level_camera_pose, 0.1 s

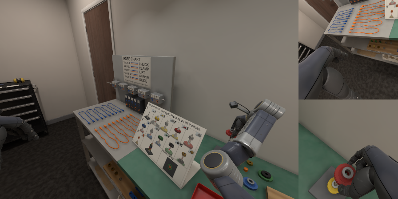R 448 403 542, -22 97 13, 51 0 86, 33, tips 15 14 124, 15 79 125, 6 45 63, -10 43 56, -22 42 51. L -376 262 268, 0 100 0, 9 0 -100, 96, tips 15 12 123, 21 -106 124, 4 -106 125, -13 -107 122, -28 -104 102. Base. Camera 594, 0 37 93, 100 0 0
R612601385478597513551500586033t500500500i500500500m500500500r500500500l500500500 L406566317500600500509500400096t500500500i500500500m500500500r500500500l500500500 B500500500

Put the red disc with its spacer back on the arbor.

R612602385478597513552500585018t501524495i503476495r500499500
